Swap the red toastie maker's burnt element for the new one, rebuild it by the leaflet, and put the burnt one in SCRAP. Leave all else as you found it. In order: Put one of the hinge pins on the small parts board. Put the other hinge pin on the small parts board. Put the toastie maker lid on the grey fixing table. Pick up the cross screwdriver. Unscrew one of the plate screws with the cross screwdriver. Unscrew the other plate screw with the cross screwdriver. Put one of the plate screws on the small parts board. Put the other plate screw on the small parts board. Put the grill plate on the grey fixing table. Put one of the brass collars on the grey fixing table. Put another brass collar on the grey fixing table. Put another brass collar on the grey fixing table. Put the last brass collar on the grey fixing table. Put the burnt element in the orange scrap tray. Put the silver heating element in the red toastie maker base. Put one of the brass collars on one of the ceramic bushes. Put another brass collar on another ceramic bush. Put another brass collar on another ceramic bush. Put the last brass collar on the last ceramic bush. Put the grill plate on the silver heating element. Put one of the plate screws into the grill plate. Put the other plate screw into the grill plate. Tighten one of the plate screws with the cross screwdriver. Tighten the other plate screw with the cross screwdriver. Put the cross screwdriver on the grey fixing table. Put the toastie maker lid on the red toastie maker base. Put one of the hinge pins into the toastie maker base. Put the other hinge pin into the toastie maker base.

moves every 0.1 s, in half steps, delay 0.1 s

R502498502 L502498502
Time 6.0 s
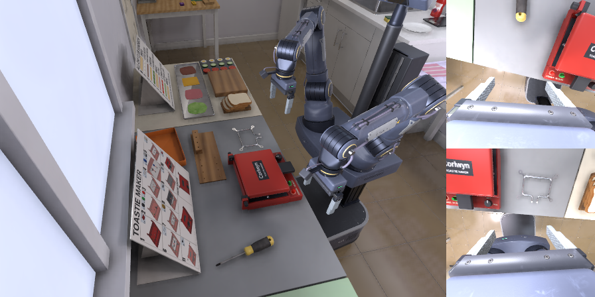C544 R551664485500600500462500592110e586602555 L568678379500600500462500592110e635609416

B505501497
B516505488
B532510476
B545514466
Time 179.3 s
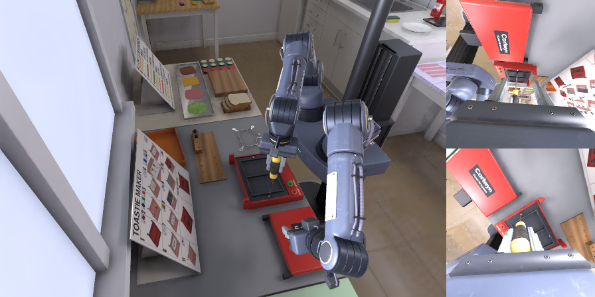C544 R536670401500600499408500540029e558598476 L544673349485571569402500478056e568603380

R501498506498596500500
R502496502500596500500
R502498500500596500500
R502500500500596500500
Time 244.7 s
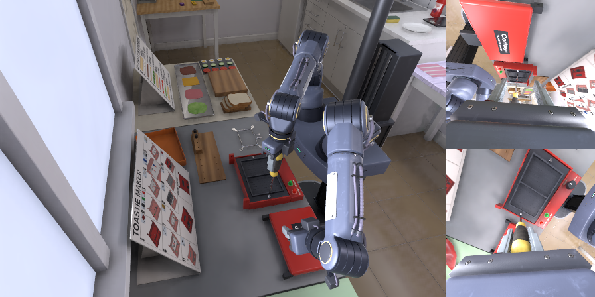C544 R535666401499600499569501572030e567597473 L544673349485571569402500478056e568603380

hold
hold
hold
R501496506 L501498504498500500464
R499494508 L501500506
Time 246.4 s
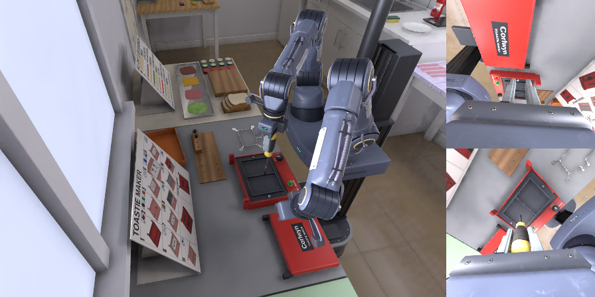C544 R531661420500600499548501588030e566584489 L541680368491590542402500478020e573584403

R489498551500468500500 L493518553475500494500
R489498551500468500500 L495516554475500494500
R491498551500468500500 L495514552475500494500
R493500550502468500500 L493514552475500494500
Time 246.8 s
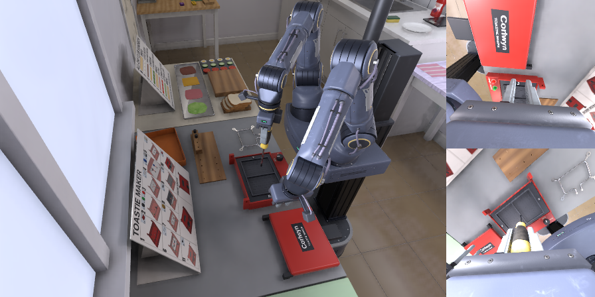C544 R529661430500600499527501596030e564580497 L539684378495597526402500478020e577578414

R491500551502468500500 L493516553473500494500
R489500553500468500500 L495516554473500494500
R491500551500470500500 L495516548475500494500
R493498552500470500500 L496518544477500495500
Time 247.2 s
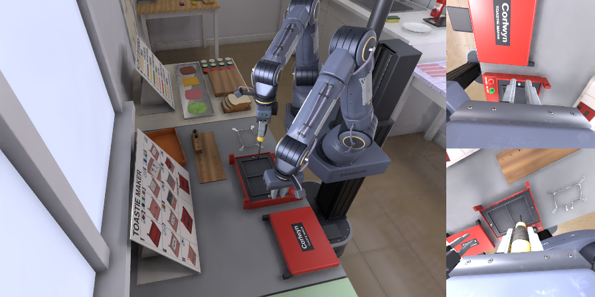C544 R527661440500600500504500600030e562577506 L538688389499600507402500478020e577576427

R491498547500472500500 L496526540484502496500
R490498543500472500500 L494532540492500499500
R494502531502474500500 L493536533
R497506522502480500500 L494534529
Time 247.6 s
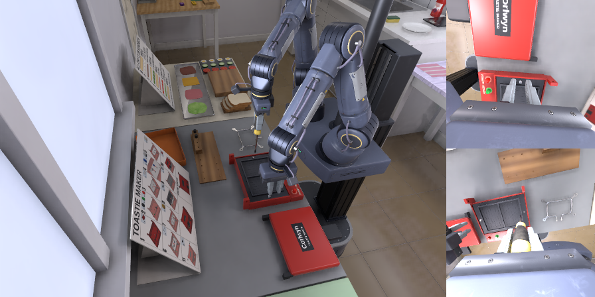C544 R525661448500600500484500599030e561576512 L536694396500600500402500478020e573577434

R497516520500488500500 L497532522
R498526516 L498526518
R501528510 L498522516
R501524504 L498516514
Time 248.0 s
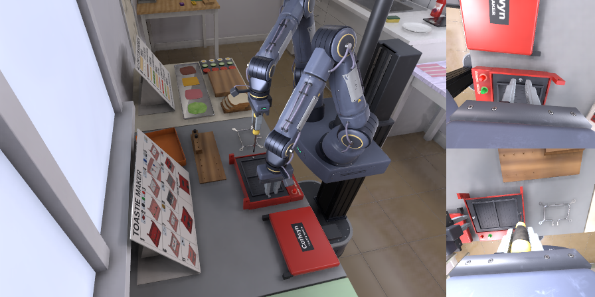C544 R524666451500600500479500598030e560576513 L535700400500600500402500478020e569580435

R502514502 L501510508
R500508500 L501506504
hold
hold
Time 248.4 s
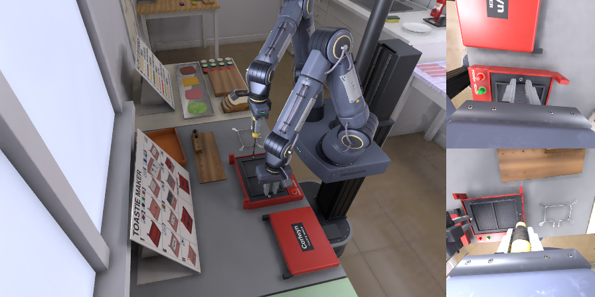C544 R524669451500600500479500598030e559576513 L535702401500600500402500478020e568580435

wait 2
L500500502
L500502502
L500506502
L502510500
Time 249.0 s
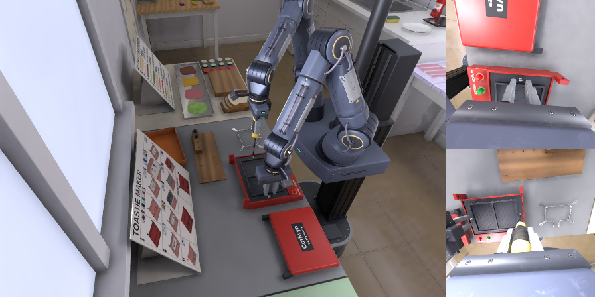C544 R524669451500600500479500598030e559576513 L535703401500600500402500478020e567581435

L502510500
L502510502
L502510502
L502510502
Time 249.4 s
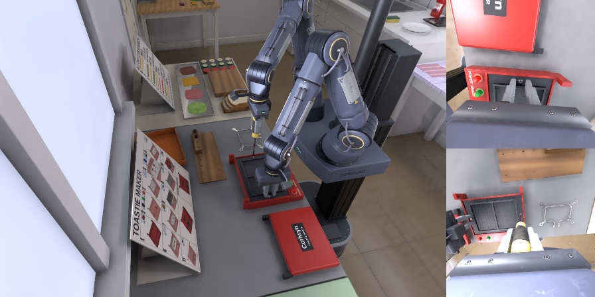C544 R524669451500600500479500598030e559576513 L535705401500600500402500478020e565582434

L502510500
L502508502500502500500
L502506502
hold
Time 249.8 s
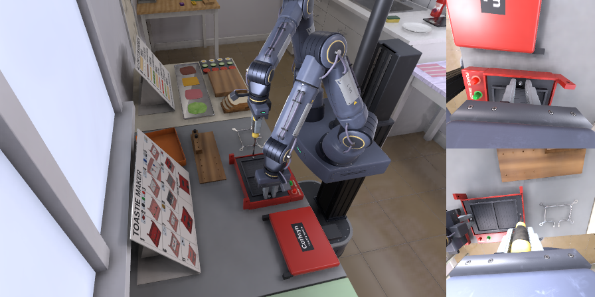C544 R524669451500600500479500598030e559576513 L535707401500600500402500479020e564583433

L502498502
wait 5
L502498502500500500493
hold
hold
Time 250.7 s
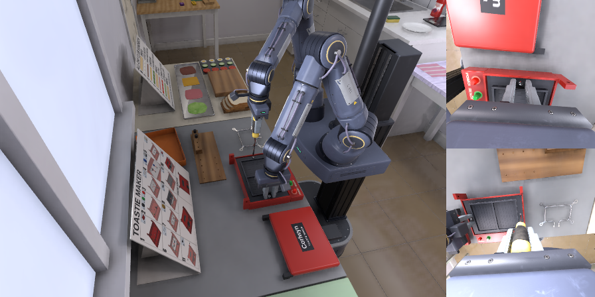C544 R524669451500600500479500598030e559576513 L535707401501600500402500479013e564583433

L502498502500500500495
hold
L500500502500500500497
hold
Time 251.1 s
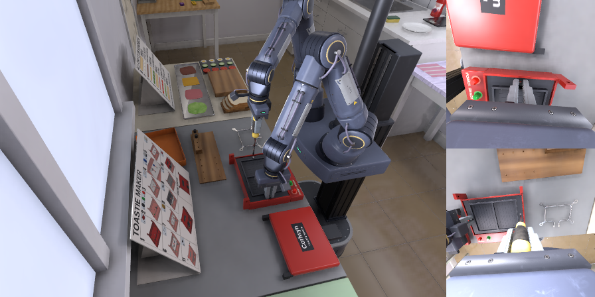C544 R524669451500600500479500598030e559576513 L535707401501600500402501479008e564583433

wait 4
L500498502
L500496502
L500494502
L500490502
L502498502
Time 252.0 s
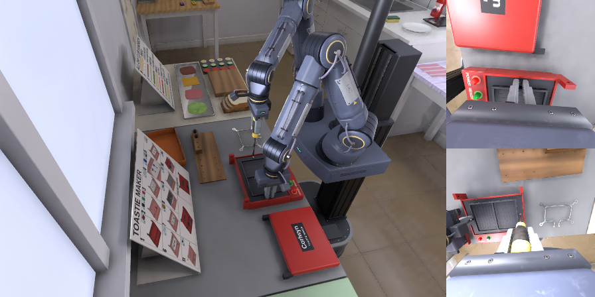C544 R524669451500600500479500598030e559576513 L535707401501600500402501479008e564583433

hold
hold
hold
hold
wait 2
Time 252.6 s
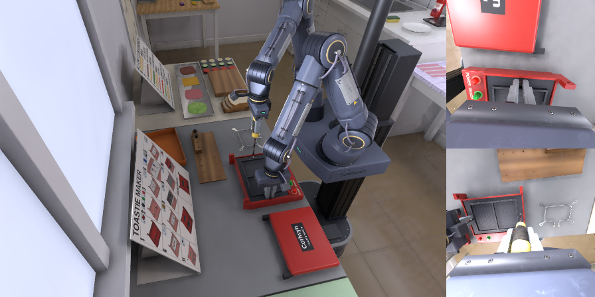C544 R524669451500600500479500598030e559576513 L535707401501600500402501479008e564583433

L500498500
L500496500
L502494500
L502492502
L502492502
L502490502
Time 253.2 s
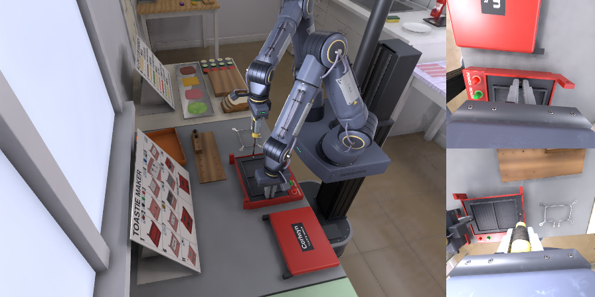C544 R524669451500600500479500598030e559576513 L535706401501600500402501479008e564582434

L502490500
L500490500
L500490500
L502490500
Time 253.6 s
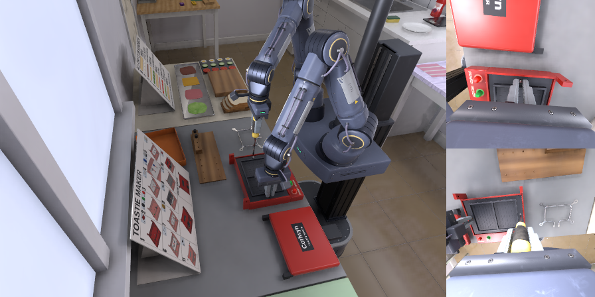C544 R524669451500600500479500598030e559576513 L535704401501600500402501479008e566581434

L504490503
L504490503
L502490502
L502492500
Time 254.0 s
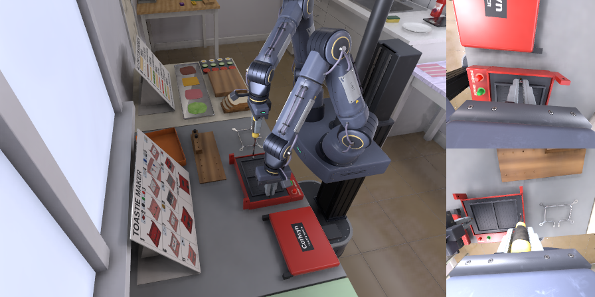C544 R524669451500600500479500598030e559576513 L535702401501600500402501479008e567580435

hold
L500496500
hold
hold
